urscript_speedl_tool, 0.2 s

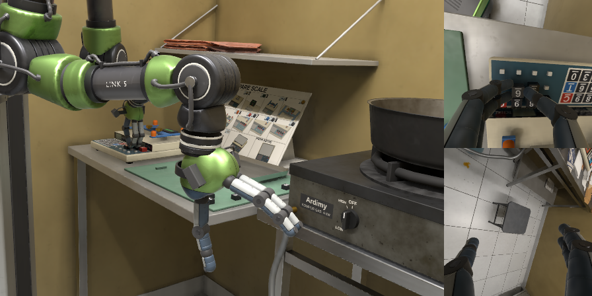R 48 273 626, 53 81 -25, 73 -59 -35, 126, tips 0 -75 146, 12 74 147, -12 74 147. L -303 357 1646, -6 99 8, -64 -10 77, 16, tips 0 17 145, 12 -16 146, -12 -16 146. Base. Camera 423, 1 21 98, 100 -5 0

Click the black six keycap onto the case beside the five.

speedl(in_tool([0.000, 0.000, 0.000, 0.00, 0.00, 0.00]), a=5) # right
rq_move(0) # right
set_thumb([0.000, 0.000, 0.000]) # right
set_index([0.000, 0.000, 0.000]) # right
set_middle([0.000, 0.000, 0.000]) # right
speedl(in_tool([0.001, -0.002, 0.003, 0.00, 0.00, 0.04]), a=5) # left
rq_move(253) # left
set_thumb([0.000, 0.000, 0.000]) # left
set_index([0.000, 0.000, 0.000]) # left
set_middle([0.000, 0.000, 0.000]) # left
set_base([0.000, 0.000, 0.00])
